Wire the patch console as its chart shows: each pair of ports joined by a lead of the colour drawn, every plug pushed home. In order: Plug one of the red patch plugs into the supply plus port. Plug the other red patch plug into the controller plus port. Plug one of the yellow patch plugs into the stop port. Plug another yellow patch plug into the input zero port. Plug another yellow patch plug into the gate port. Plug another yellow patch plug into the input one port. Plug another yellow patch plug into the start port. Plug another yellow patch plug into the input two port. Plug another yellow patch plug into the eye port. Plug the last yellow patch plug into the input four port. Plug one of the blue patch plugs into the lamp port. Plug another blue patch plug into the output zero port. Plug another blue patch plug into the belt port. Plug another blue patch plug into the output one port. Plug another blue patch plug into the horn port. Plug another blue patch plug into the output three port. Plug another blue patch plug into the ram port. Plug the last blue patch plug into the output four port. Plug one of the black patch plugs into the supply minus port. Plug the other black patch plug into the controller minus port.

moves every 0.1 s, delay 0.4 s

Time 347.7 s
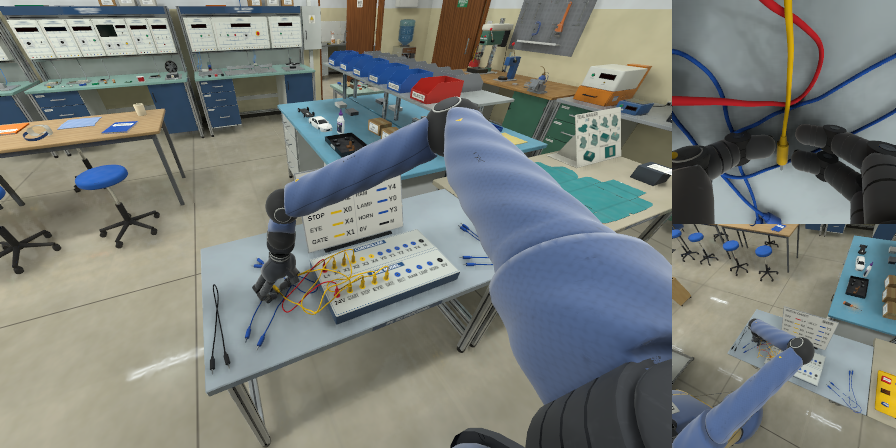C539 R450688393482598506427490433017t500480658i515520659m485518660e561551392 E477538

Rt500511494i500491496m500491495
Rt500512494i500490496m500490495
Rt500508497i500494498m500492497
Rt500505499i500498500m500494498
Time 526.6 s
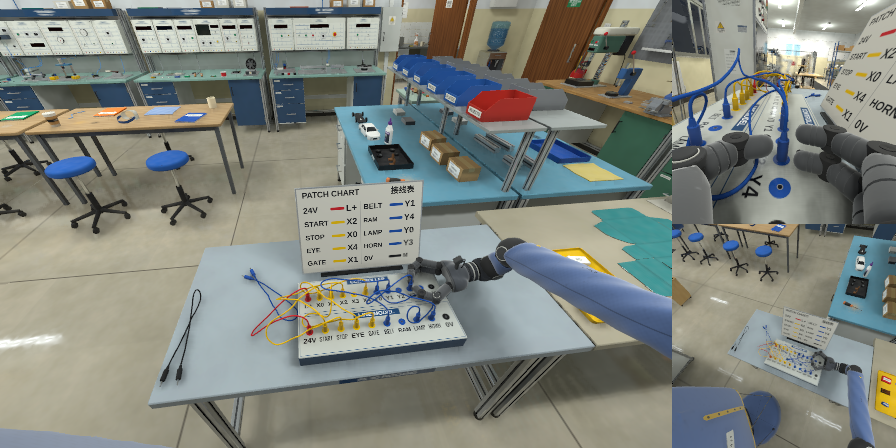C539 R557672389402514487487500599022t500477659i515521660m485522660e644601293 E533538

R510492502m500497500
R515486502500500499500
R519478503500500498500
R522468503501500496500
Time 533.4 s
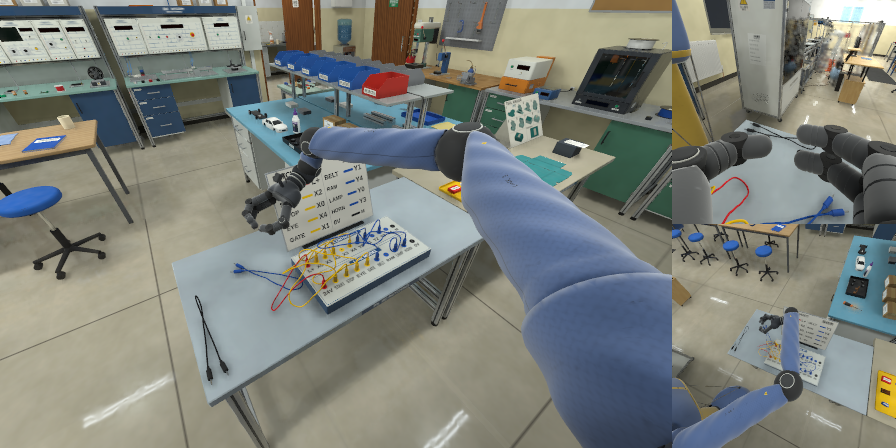C539 R440627403444537426420499560027t500475658i515524660m485524660e567560383 E487538

R487510497528500482500
R486511497528500482500e471460497
R486511496528497484500t500499499e463460495
R487511496527493485500
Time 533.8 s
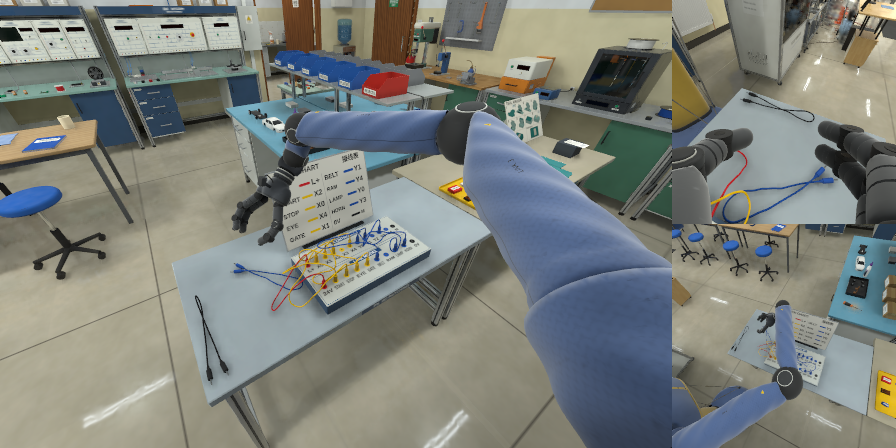C539 R436632403454567442420497560077t500451676i515550678m485550678e565550383 E487538

R487511496527490486500
R488511496525486488500
R490511495521481492500
R491510496517477495500e473484492
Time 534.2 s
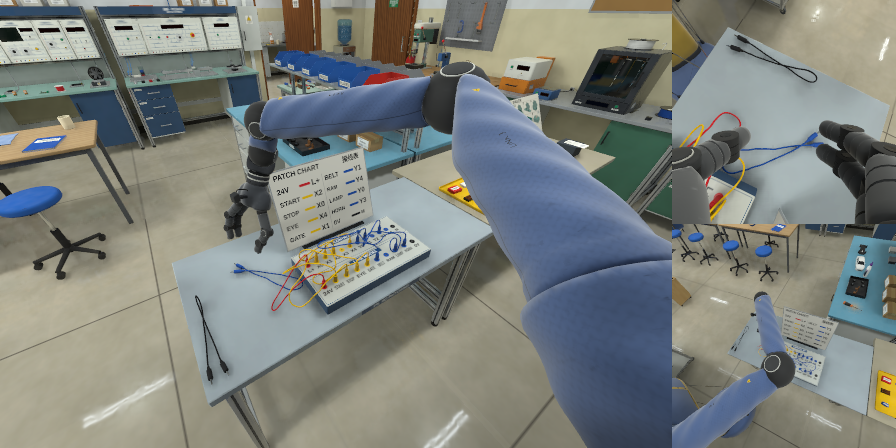C539 R431638403475593474417493555079t500449677i515551678m485551678e554534382 E487538

R493509497513474498500e482488494
R493508498509471499500e491494497
R493507498507469500500e495495498
R493507498505469501500
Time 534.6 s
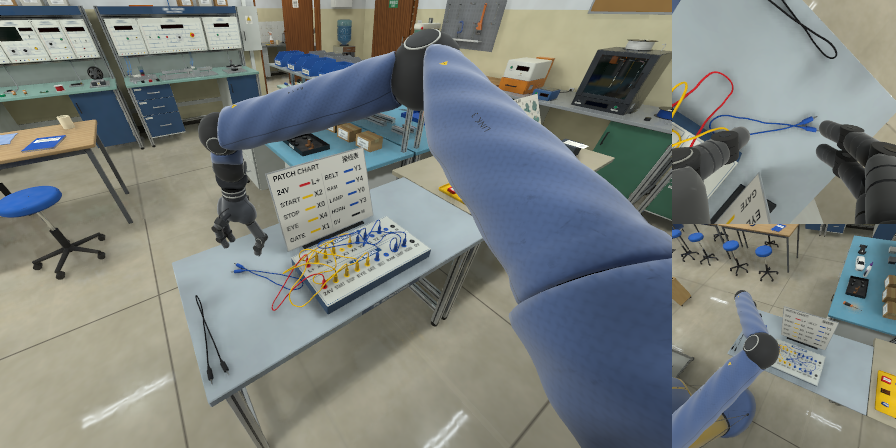C539 R428644403491600504405491530080t500448677i515551678m485551678e537522378 E487538

R493508498504469501500
R493508499503469501500
R493508499501468501500e499501500
R493508499500468501500e496500499
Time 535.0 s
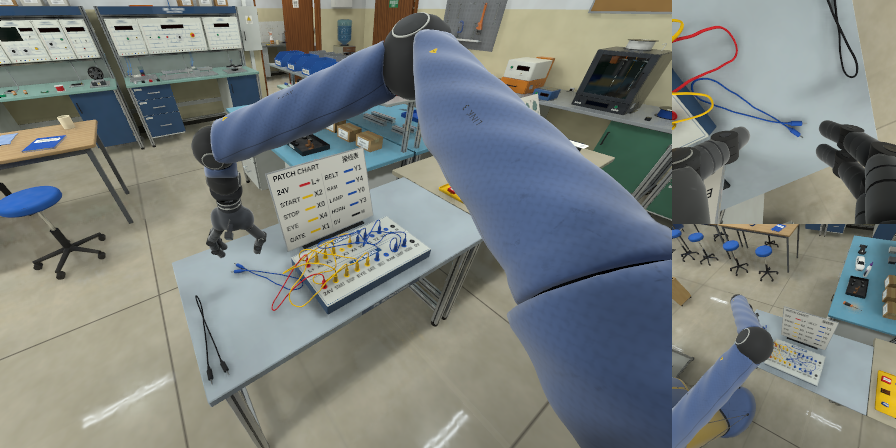C539 R424648402488599512402490484080t500448677i515550678m485551678e532517376 E487538

R493507499500468501500e493501499
R492507500500468500500e490502499
R492507499500468500500e486502498
R492508499500468500500e484504498
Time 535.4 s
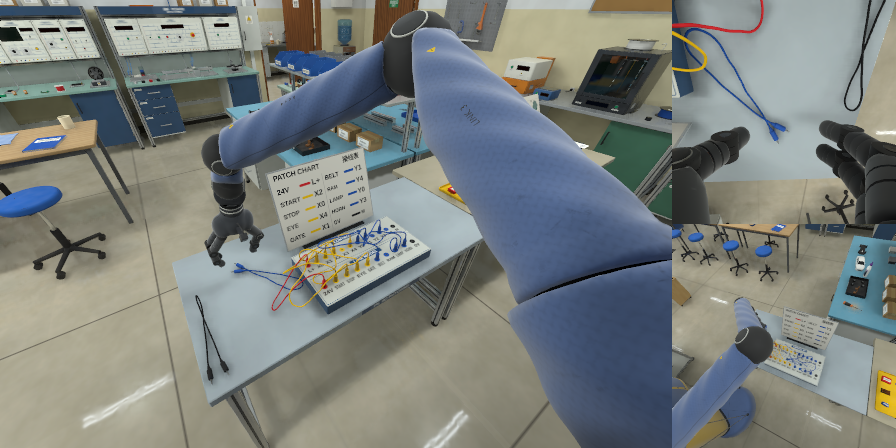C539 R421652402482598508421490440080t500448677i515550678m485551678e532516376 E487538

R493507500500468500500e488513501
R493509500500469500500e487517502
R494516500500472500500e486523503
R494523499500478500500e485526503
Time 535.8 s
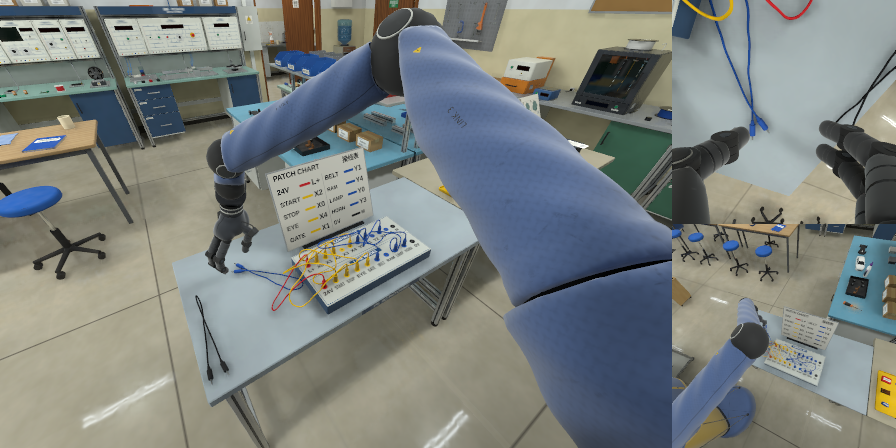C539 R418656402481598498459490409080t500448677i515550678m485551678e527515374 E487538

R496531498500485500500e484526502
R497532498500491500500e490531504
R498526499501496500500e497534506
R499519499
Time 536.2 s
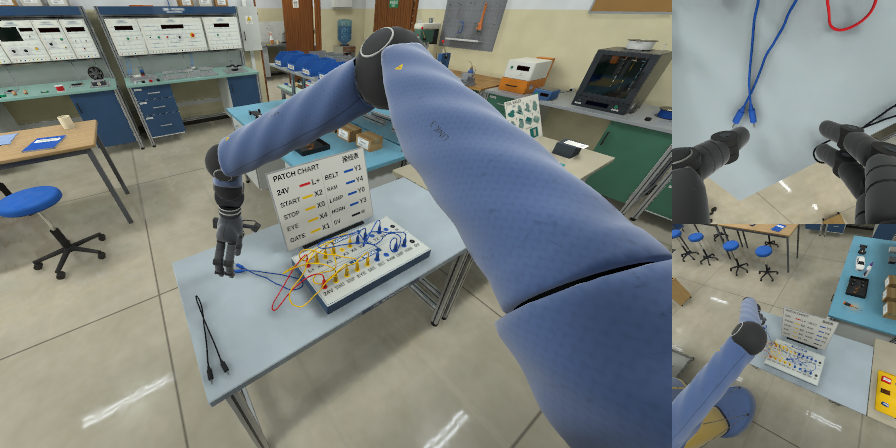C539 R416662402483598489503490401080t500448677i515550678m485551678e522521375 E487538

R500509499
hold
hold
hold
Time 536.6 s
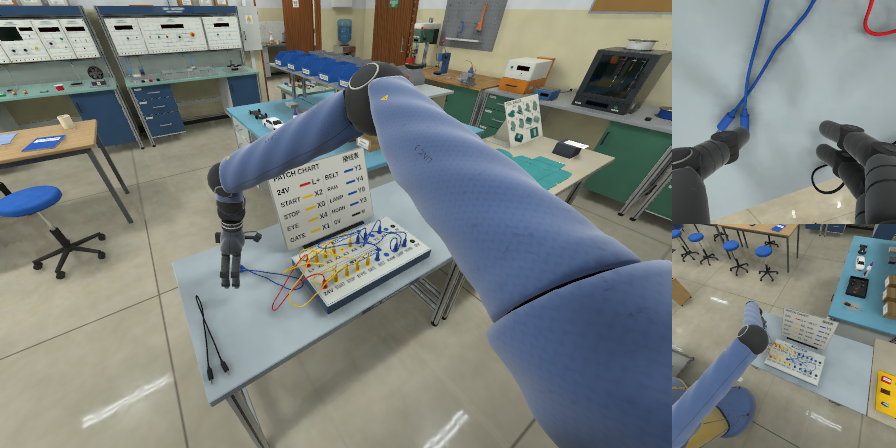C539 R415675402484598487515490402080t500448677i515550678m485551678e518533376 E487538

R499499499
hold
R499499499
R499499500
hold
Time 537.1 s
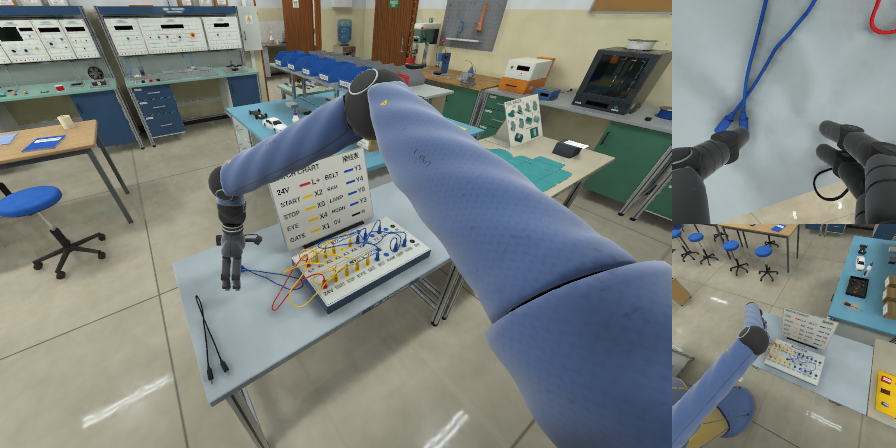C539 R415677402484598488514490402080t500448677i515550678m485551678e518535377 E487538

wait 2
R497501502500502496500
R495505505499503493500
R493508505499503492500
R495510504500503493500e473518493
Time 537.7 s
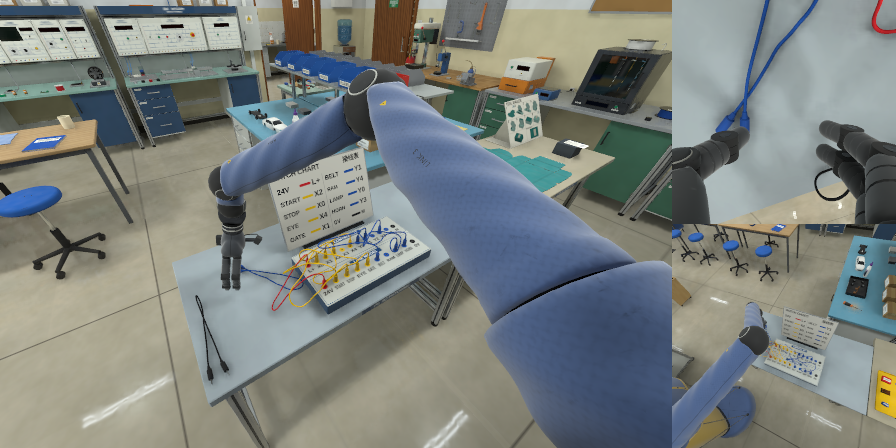C539 R415677402484598488514490402080t500448677i515550678m485551678e518535377 E487538

R498507498501502496500e486517497
R500505491e496513500
R502503484500500499500e500509501
R502501479
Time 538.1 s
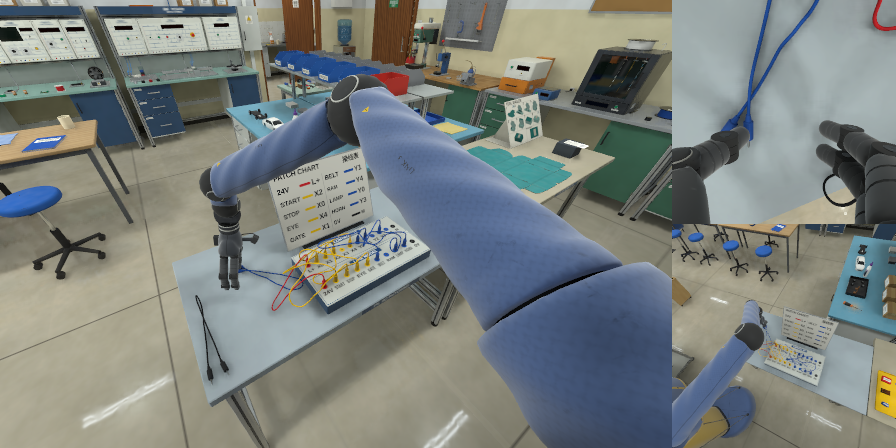C539 R413679404492599487510488401080t500448677i515550678m485551678e508538374 E487538

R501496480
R500493482
R500490489
R500490495
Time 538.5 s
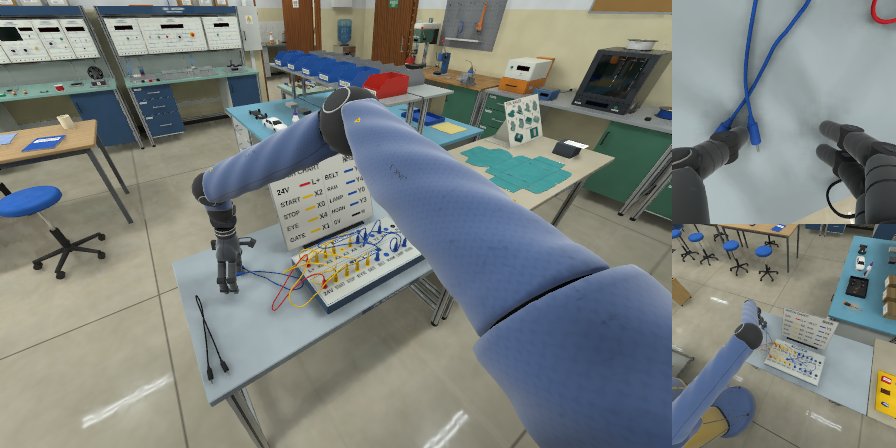C539 R413682402495599487508488401080t500448676i515550678m485551678e507542374 E487538

R500493498
hold
hold
hold
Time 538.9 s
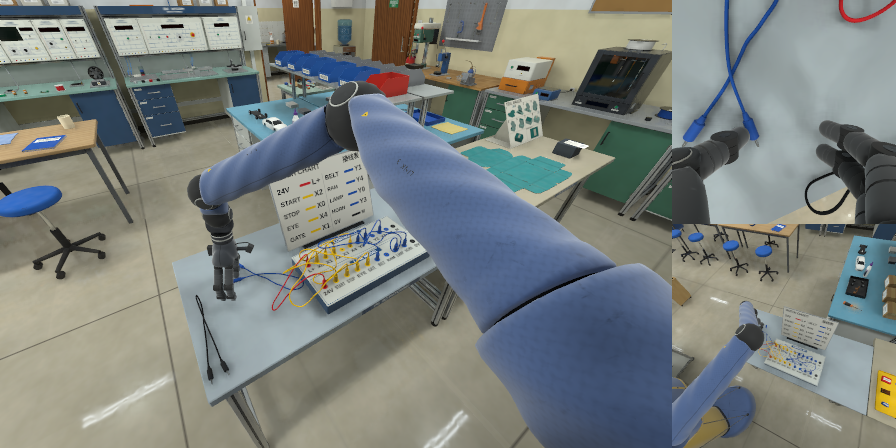C539 R414679395495599488508488401080t500448676i515550678m485551678e510539375 E487538

R500500504500500502500t500504500i500496500m500496500
R501502510501500504500t500510491i500488488m500488488
R502505517501501506500t500512487i500488487m500488487
R501507520501501507500t500513484i500488484m500488484
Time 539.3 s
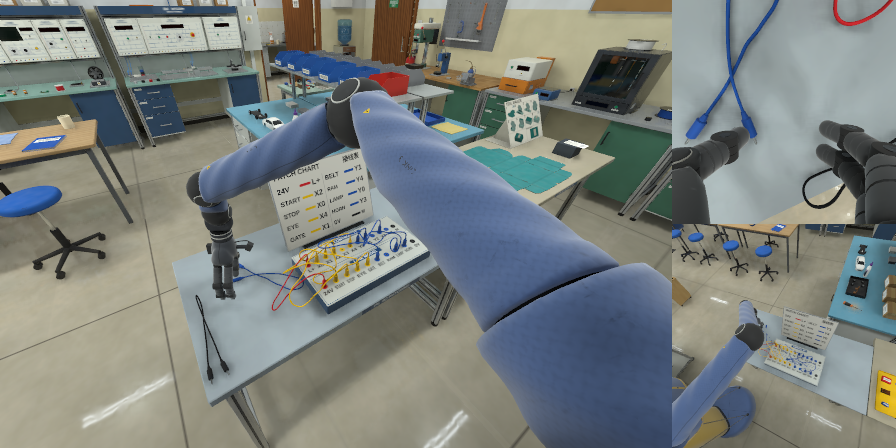C539 R414678395496599487508488401080t500448676i515550678m485551678e510539375 E487538

R502506518500501506500t500511489i500490491m500490491
R501503513500501505500i500489495m500489495
R500501506i500490498m500490498
R500500500501500501500t500502500i500494499m500494499
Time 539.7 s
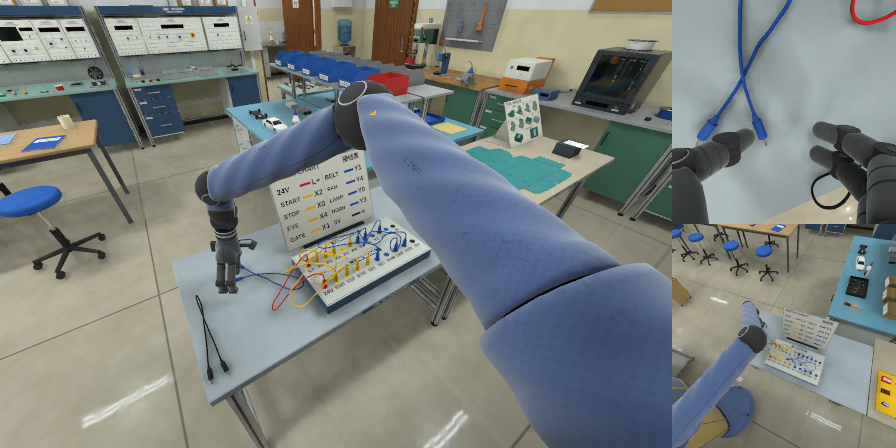C539 R414679399490599488508489401059t500457669i515539669m485539669e514541377 E487538

Rt500503501i500495500m500495500
Rt500506501i500496500m500496500
Rt500506500
Rt500505500
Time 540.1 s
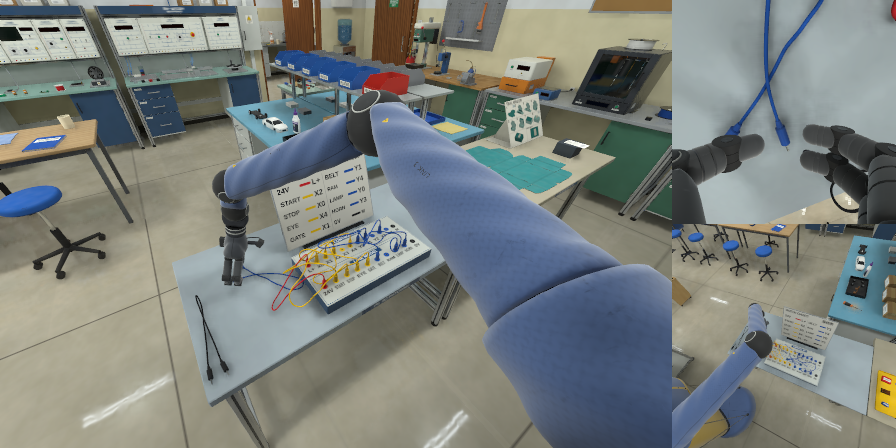C539 R414682405483598488507489401036t500469658i515527660m485527660e519544378 E487538

Rt500501500i500500501
R499499499500499500500t500501499i500498500m500498500
R499500499500495500500t500500499i500499500m500499500
R500501500500489500500t500503499i500498499m500498499
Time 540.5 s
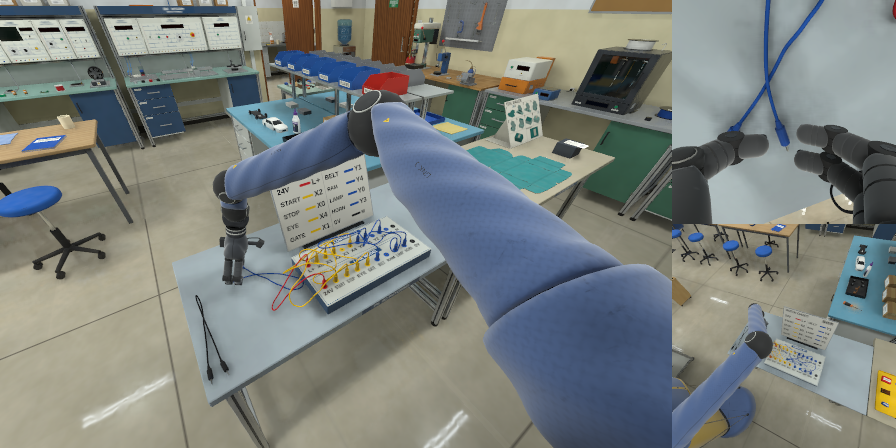C539 R415682405483598489508490401027t500473659i515522660m485522660e520544378 E487538

R501502500500483500500t500502500i500501500m500501500e483497495
R501505501500480500500i500501500
R501508501501483500500e485508496
R501510500501489500500e493517499
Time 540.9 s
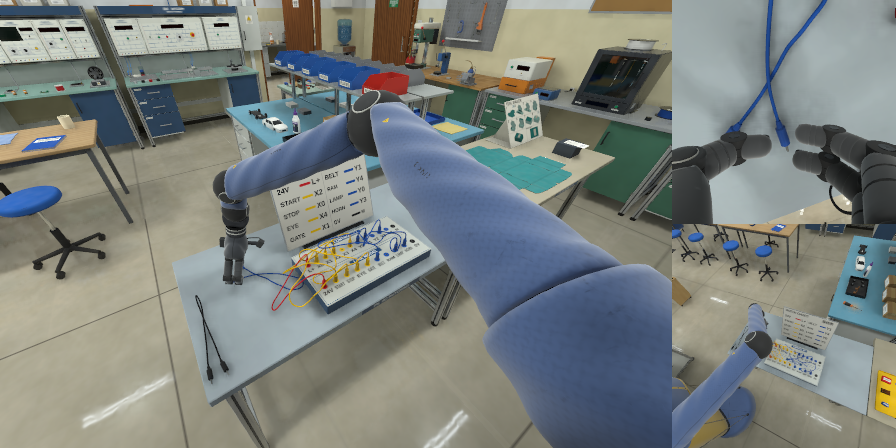C539 R414682405483598488509490401023t500476658i515521660m485520660e519544378 E487538

R501508500500495500500e496517500
R500505499
R499502498
hold
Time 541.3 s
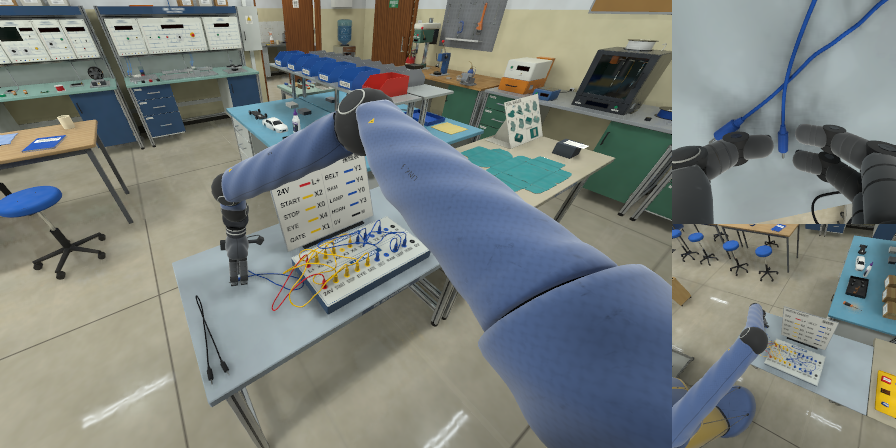C539 R415685406487598484536490407021t500478658i515521660m485521660e513543377 E487538

Rt500500501
hold
hold
Rt500499501
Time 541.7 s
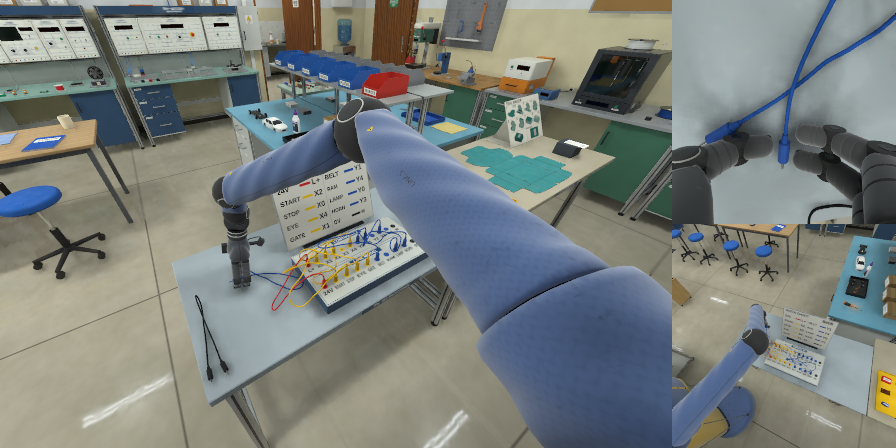C539 R415688406488598483541490409021t500478658i515521660m485521660e513547377 E487538

Rt500504500i500495500m500495500
hold
Rt500504500i500495500
Rt500503500i500495500m500495500
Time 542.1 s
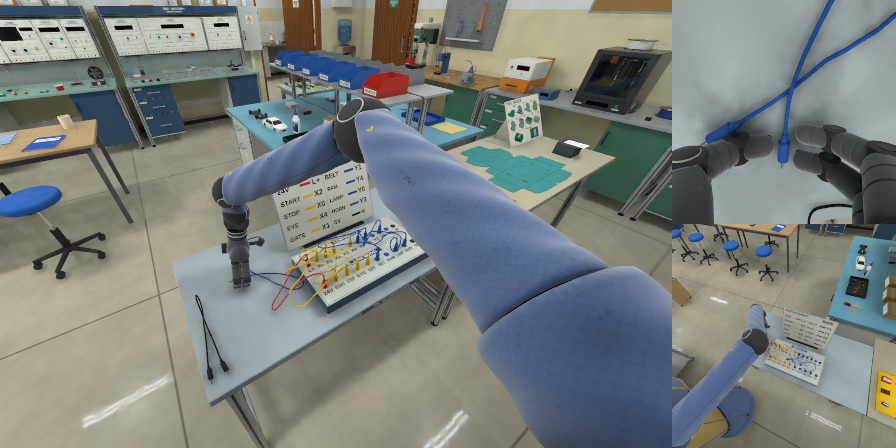C539 R415688406488598484541490409020t500478658i515521660m485521660e513547377 E487538

Rt500503500i500495500m500495500
Rt500503500i500495500
Rt500504500i500495500m500495500
Rt500499500i500496500m500500501
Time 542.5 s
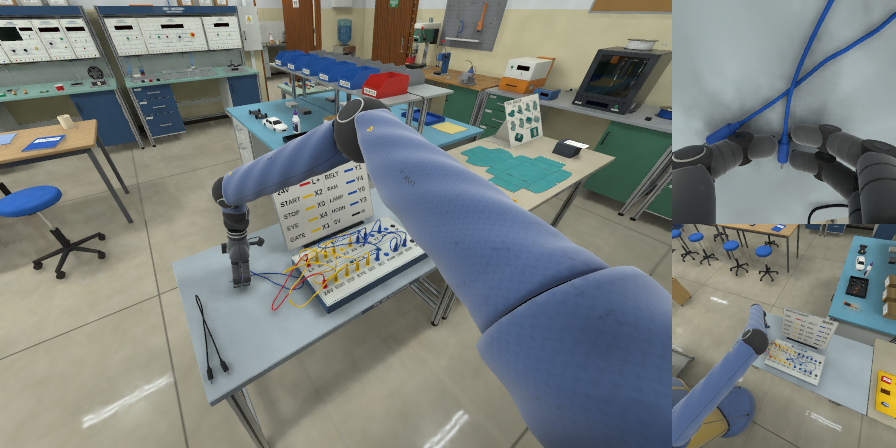C539 R415688406488598484541490409012t500482658i515516660m485516660e513547377 E487538

Rt500501499i500499500m500499499
Rt500504498i500497499m500497498
Rt500504498i500498499
hold
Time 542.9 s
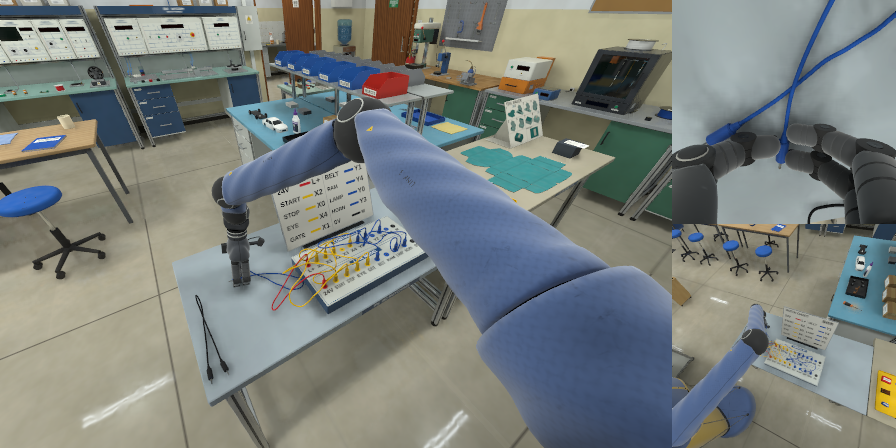C539 R415687406488598484540490409005t500485659i515512660m485512661e513547377 E487538

Rt500504498i500497499m500496498
hold
Rt500505497i500497498m500495498
hold
hold
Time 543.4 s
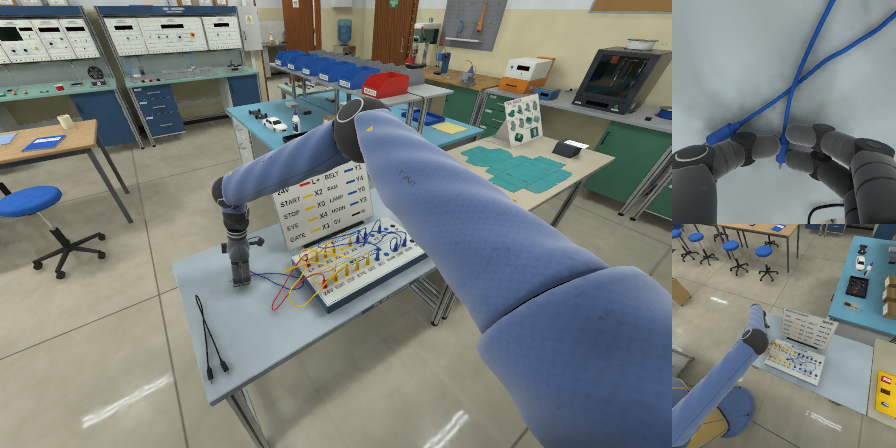C539 R415687406488598484540490409005t500485659i515511660m485512660e513547377 E487538

Rt500506497i500496498m500494497
hold
Rt500507497i500495498m500493497
hold
Rt500508495i500494497m500492496
hold
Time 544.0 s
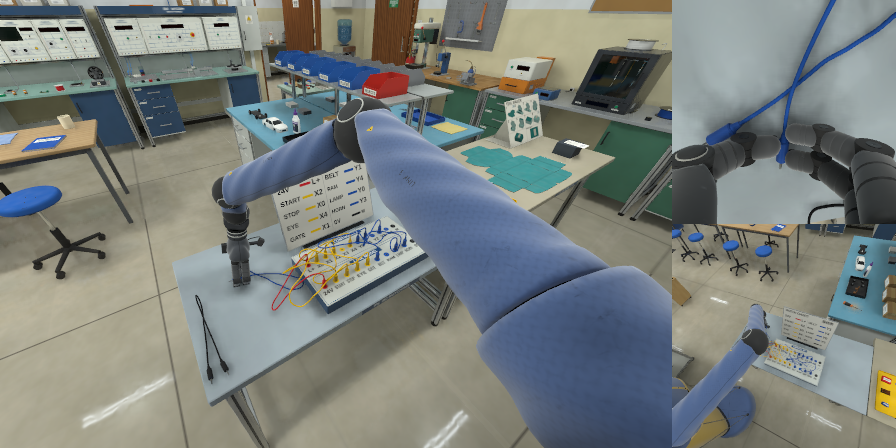C539 R415688406488598484540490409004t500485658i515511660m485512660e513547377 E487538

Rt500509495i500493497m500491496
Rt500510494i500493496m500491495
Rm500490495
Ri500493496
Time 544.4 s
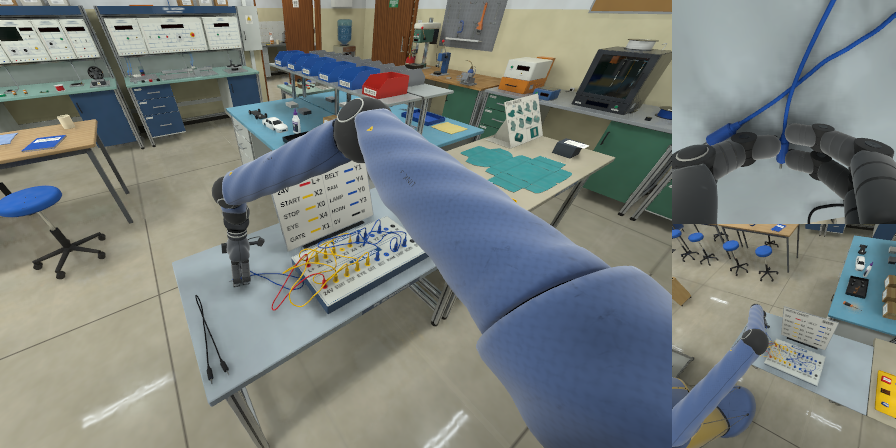C539 R415687406488598484540490409004t500485659i515510660m485512661e513547377 E487538

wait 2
R500497499
R499494499
R498485499
R497476498
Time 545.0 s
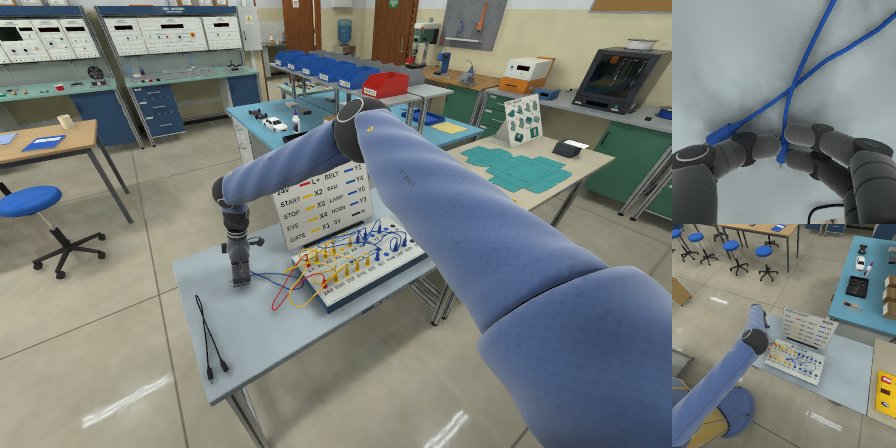C539 R415688406488598484540490409003t500485659i515510660m485512661e513547377 E487538

R491466497
R482459494
R473453491500500499500
R468451487
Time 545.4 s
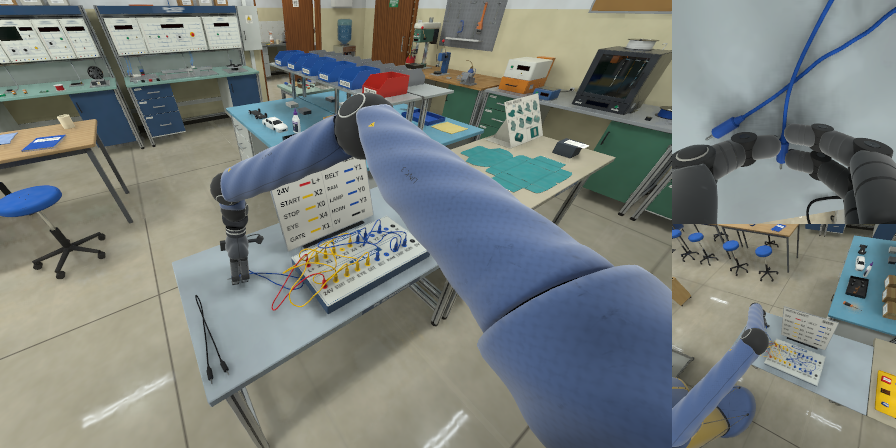C539 R415683406488598484540490409003t500485659i515509659m485512661e514545376 E487538

R466447487501499499500t500512493i500492496m500489494e474472485
R470445489503499500500e477467484
R476442490505500500500t500511494i500493497m500490495
R482440491507500499500i500493496
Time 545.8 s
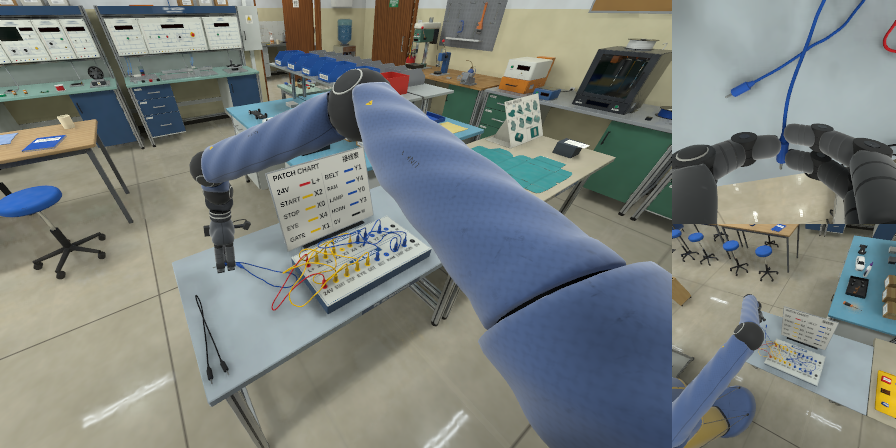C539 R408668404488598484540490409003t500485659i515509659m485512661e510535374 E487538

R487437495509500499500
R490436497509500499500t500512493i500492496m500489494
R491436497509500499500t500511494i500493496m500489495
R492437496510500499500t500512493i500492496m500488494e492458476
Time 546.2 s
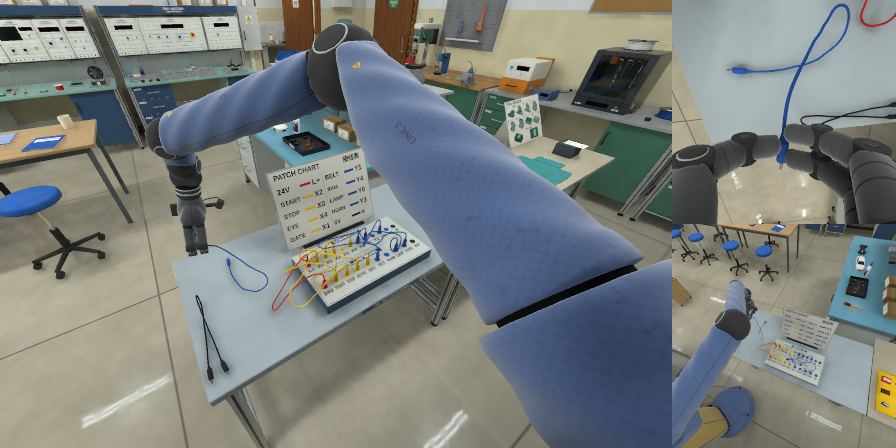C539 R395641399488599490541495409003t500485659i515509660m485512661e503520368 E487538

R497440490509500499500t500514491i500490494m500487493e498458476
R505446483508500499500t500511493i500492496m500489494e507462481
R517455475506501500500t500512493m500488494e520466488
R526463467504500500500t500513492i500491495m500487493
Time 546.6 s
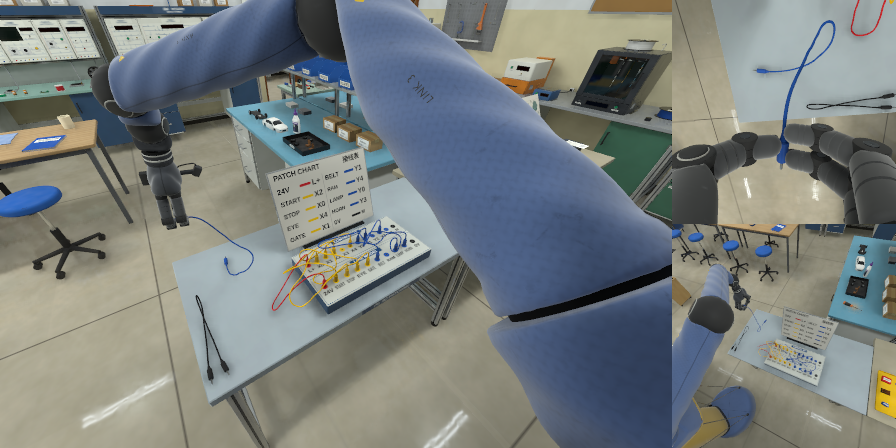C539 R391617399489599502541506409003t500486659i515509660m485512661e501501360 E487538

R535471460503500501500t500512493i500492495m500488494
R539475456t500513492i500491495m500487493
R541475453501500501500t500515491i500490494m500486493e544476495
R539474452501500501500t500516490i500489493m500485492e543476492
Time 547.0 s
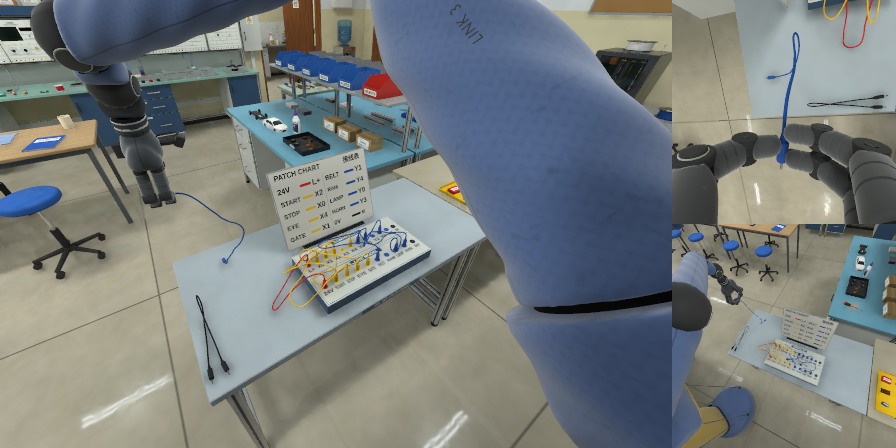C539 R395591391489598516540519410003t500485659i515509660m485512661e507482352 E487538

R539474453501500500500e541479491
R538476456501500500500e539481490
R534480461e535484491
R529483465500499500500e529488492
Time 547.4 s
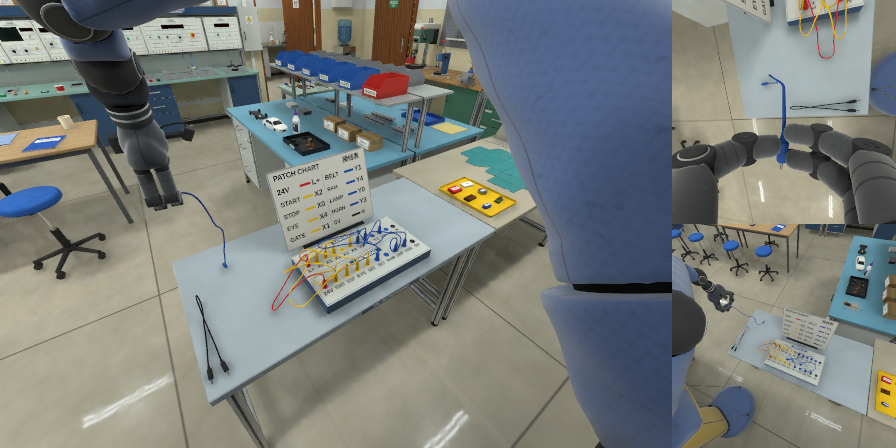C539 R411580372487597520539524411002t500486659i515509660m485512661e526469349 E487538

R520488474e521492494
R513492484
R505496492
Rt500514491i500490494m500486492
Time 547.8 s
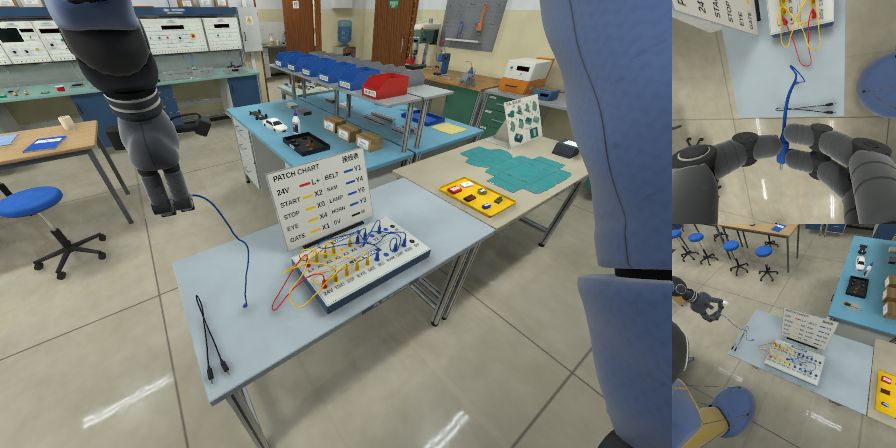C539 R426571356485596523539527412002t500486659i515509660m485512661e544460345 E487538

Rt500511493i500492496m500489494
hold
hold
Rm500489494
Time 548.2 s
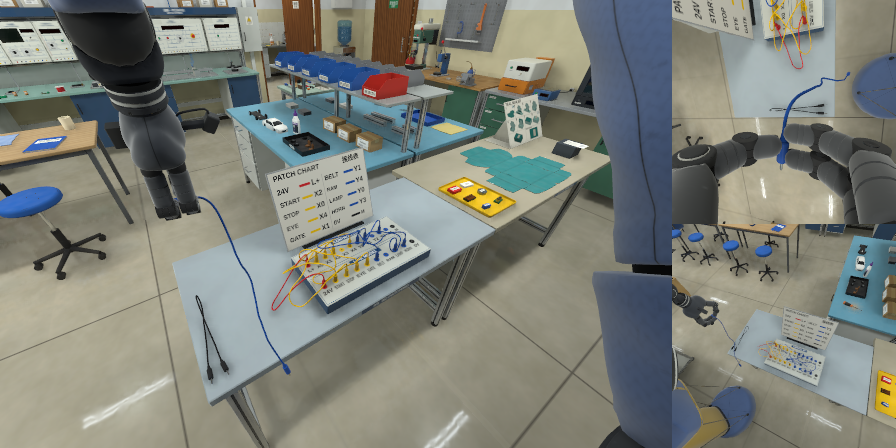C539 R432567348485596523540527412002t500486659i515509660m485512661e550457342 E487538

R499498498
R499498498
R499499498
hold
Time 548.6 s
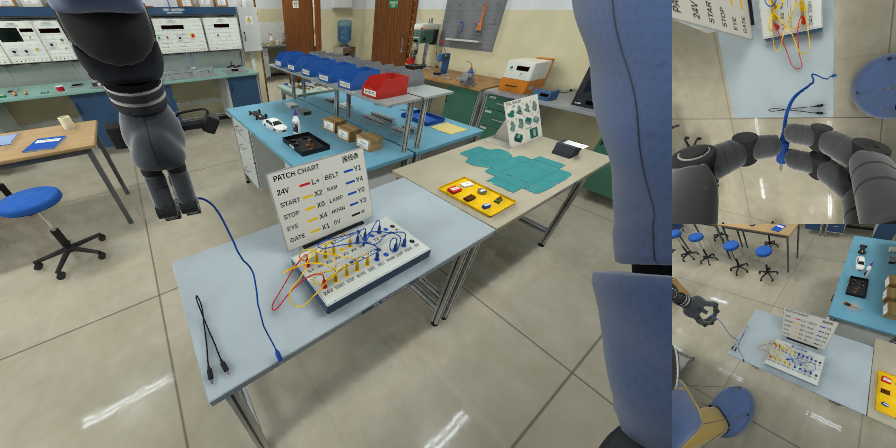C539 R432567348485596522540526412002t500486659i515509660m485512661e550457342 E487538

hold
hold
hold
hold
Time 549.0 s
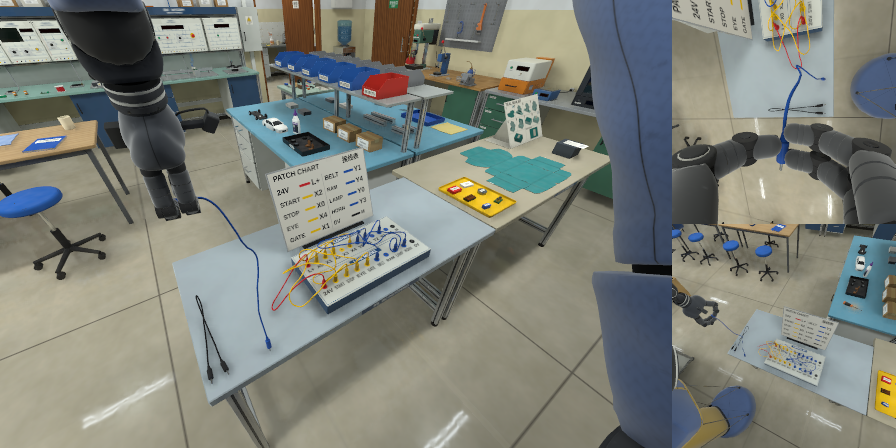C539 R432567348485596522540526412002t500486659i515509660m485512661e550457342 E487538

hold
hold
hold
hold
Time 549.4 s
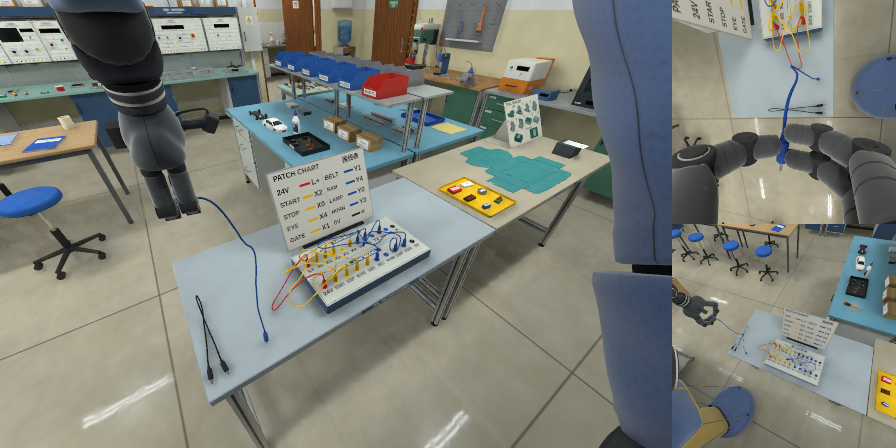C539 R432567348485596522540526412002t500486659i515509660m485512661e550457342 E487538

hold
hold
hold
hold
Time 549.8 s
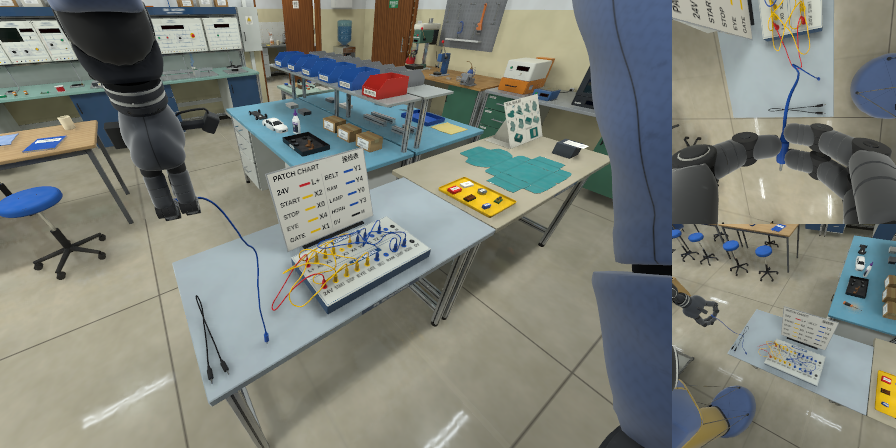C539 R432567348485596522540526412002t500486659i515509660m485512661e550457342 E487538

hold
hold
hold
hold
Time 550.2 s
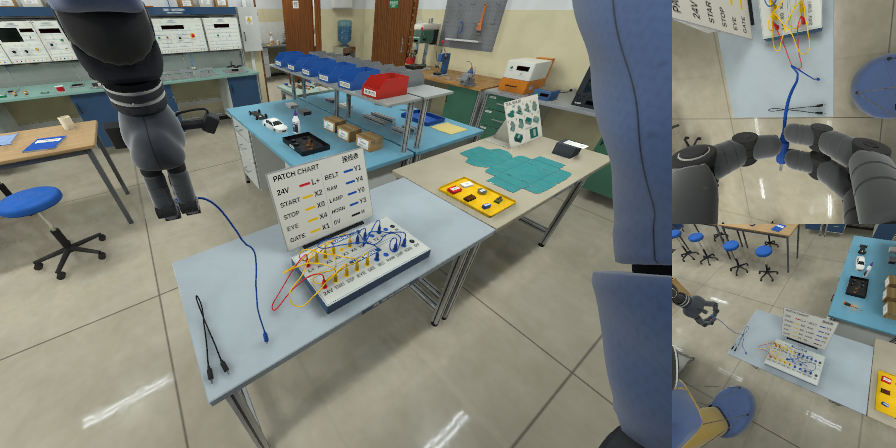C539 R432567348485596522540526412002t500486659i515509660m485512661e550457342 E487538

hold
hold
hold
hold
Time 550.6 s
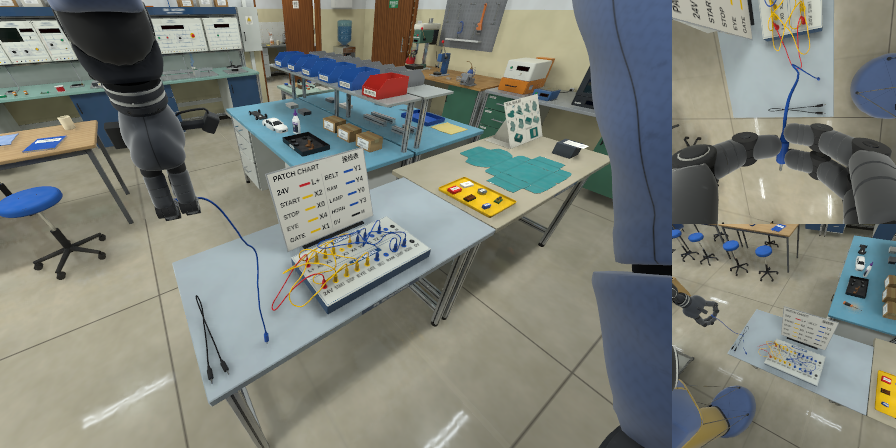C539 R432567348485596522540526412002t500486659i515509660m485512661e550457342 E487538

hold
hold
hold
hold
